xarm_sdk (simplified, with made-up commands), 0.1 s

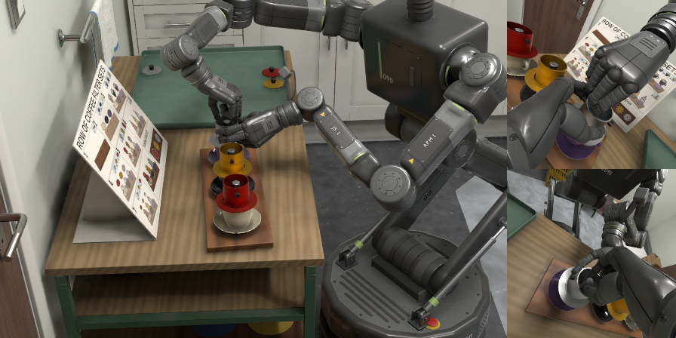R 504 -200 143, 0 -1 -100, -80 60 -1, 4, tips 13 32 124, 16 59 125, 6 44 71, -10 40 63, -21 40 57. L 505 -196 120, 40 -82 -41, -90 -44 0, 51, tips 16 -12 125, 24 -78 125, 7 -78 125, -10 -43 56, -22 -42 51. Base. Camera 1378 1208 1099, -47 -69 -56, -82 57 -2
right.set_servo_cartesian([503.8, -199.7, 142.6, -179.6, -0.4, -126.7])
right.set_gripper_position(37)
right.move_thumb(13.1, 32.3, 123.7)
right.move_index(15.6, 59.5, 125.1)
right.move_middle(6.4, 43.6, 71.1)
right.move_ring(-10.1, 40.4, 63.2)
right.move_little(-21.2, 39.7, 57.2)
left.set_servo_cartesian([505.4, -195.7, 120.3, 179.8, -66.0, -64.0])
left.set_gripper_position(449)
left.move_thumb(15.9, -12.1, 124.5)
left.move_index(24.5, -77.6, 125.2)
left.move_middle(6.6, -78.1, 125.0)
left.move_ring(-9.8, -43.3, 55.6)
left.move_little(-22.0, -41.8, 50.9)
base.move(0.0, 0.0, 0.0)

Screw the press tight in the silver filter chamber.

right.set_servo_cartesian([503.4, -200.4, 143.3, -179.6, 0.1, -157.7])
right.set_gripper_position(0)
right.move_thumb(16.8, 45.2, 119.8)
right.move_index(17.5, 46.3, 120.7)
right.move_middle(6.4, 43.6, 68.7)
right.move_ring(-10.2, 40.4, 60.8)
right.move_little(-20.7, 40.5, 56.0)
left.set_servo_cartesian([505.1, -196.2, 119.9, 180.1, -66.1, -64.2])
left.set_gripper_position(318)
left.move_thumb(16.9, -42.8, 118.4)
left.move_index(22.8, -63.1, 122.6)
left.move_middle(6.1, -63.6, 121.3)
left.move_ring(-9.9, -43.5, 55.5)
left.move_little(-21.6, -41.8, 50.8)
base.move(0.0, -0.1, 0.0)
